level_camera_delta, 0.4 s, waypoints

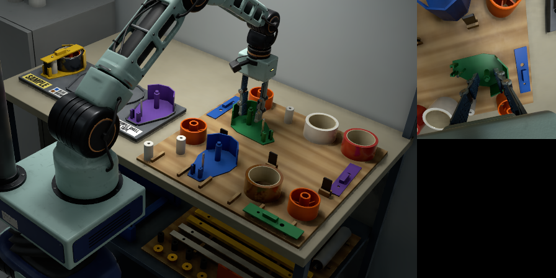R 182 896 1451, -1 100 0, -79 -1 61, 41. Base. Camera 954, 4 57 82, 100 -7 0

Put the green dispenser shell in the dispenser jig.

R500500500500500500460 B500500500
